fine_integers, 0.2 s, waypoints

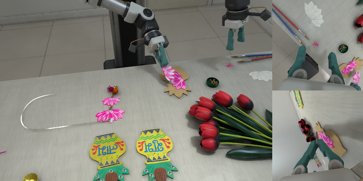R 572 69 809, 85 23 -47, -45 -14 -88, 0. L 558 330 855, 22 15 -97, 57 -82 0, 61. Camera 1174 -99 1311, -69 7 -72, 14 99 -3
57197,6889,80876,-17328,13004,-7928,0,55816,32973,85530,-29018,-9125,-3894,6070

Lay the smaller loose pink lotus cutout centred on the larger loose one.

59146,9812,81635,-18129,13079,-7155,0,55823,33022,85496,-29025,-9127,-3881,6070
